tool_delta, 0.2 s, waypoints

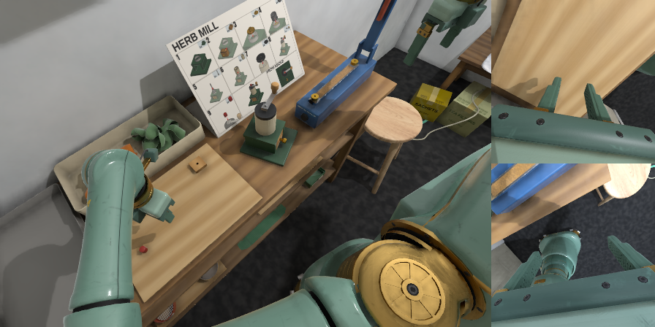R 411 396 528, 0 100 0, 88 0 48, 110. L -240 547 190, 0 100 0, 92 0 -40, 40. Base. Camera 641, -6 86 50, 100 7 0

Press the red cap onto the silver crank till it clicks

R500500500500500500500 L447485512500500500500 B500500500
